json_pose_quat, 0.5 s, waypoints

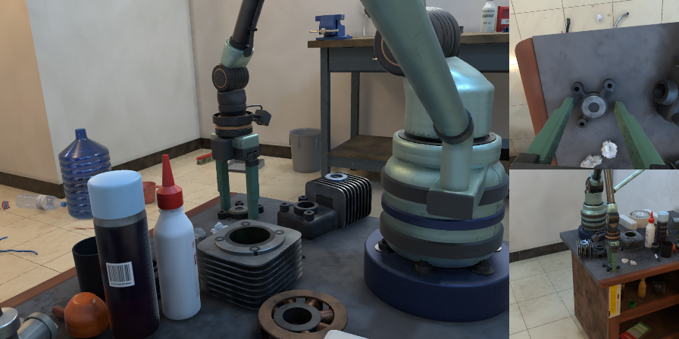R 350 -69 14, 0 0 -100, -98 19 0, 60. Camera -97 548 314, 53 -80 -29, -84 -54 -5
{"arm": {"position": [0.350, -0.069, 0.014], "rotation": [0.001, 0.635, -0.773, -0.001], "gripper": 0.060}}

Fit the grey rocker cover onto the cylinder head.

{"arm": {"position": [0.350, -0.069, 0.018], "gripper": 0.000}}
